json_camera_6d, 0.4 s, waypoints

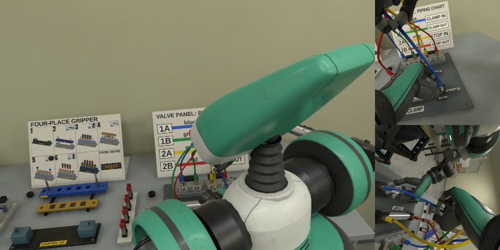R 91 140 983, -57 59 57, -36 44 -82, 0, tips 19 44 106, 19 59 108, 6 45 63, -10 43 56, -22 42 51. L 153 291 1017, 49 67 55, 25 50 -83, 1, tips 15 -37 124, 16 -61 125, 6 -45 62, -10 -43 56, -22 -42 51. Base. Camera 1673, -6 -89 -45
{"right": {"position": [0.091, 0.140, 0.983], "rotation": [0.736, 0.675, 0.044, -0.358, 0.444, -0.821], "gripper": 0.000, "thumb": [0.019, 0.044, 0.106], "index": [0.019, 0.059, 0.108], "middle": [0.006, 0.045, 0.063], "ring": [-0.010, 0.043, 0.056], "little": [-0.022, 0.042, 0.051]}, "left": {"position": [0.153, 0.291, 1.017], "rotation": [0.835, -0.545, -0.078, 0.247, 0.497, -0.832], "gripper": 0.001, "thumb": [0.015, -0.037, 0.124], "index": [0.016, -0.061, 0.125], "middle": [0.006, -0.045, 0.062], "ring": [-0.010, -0.043, 0.056], "little": [-0.022, -0.042, 0.051]}, "base": [0.000, 0.000, 0.000]}

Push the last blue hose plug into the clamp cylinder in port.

{"right": {"position": [0.091, 0.140, 0.983], "rotation": [0.737, 0.675, 0.043, -0.358, 0.443, -0.822], "gripper": 0.018, "thumb": [0.017, 0.025, 0.106], "index": [0.017, 0.071, 0.108], "middle": [0.006, 0.043, 0.074], "ring": [-0.010, 0.041, 0.064], "little": [-0.021, 0.039, 0.059]}, "left": {"position": [0.153, 0.292, 1.017], "rotation": [0.835, -0.545, -0.078, 0.247, 0.498, -0.831], "gripper": 0.005, "thumb": [0.015, -0.034, 0.124], "index": [0.016, -0.064, 0.125], "middle": [0.006, -0.045, 0.062], "ring": [-0.010, -0.042, 0.056], "little": [-0.021, -0.041, 0.051]}, "base": [0.000, 0.000, 0.000]}
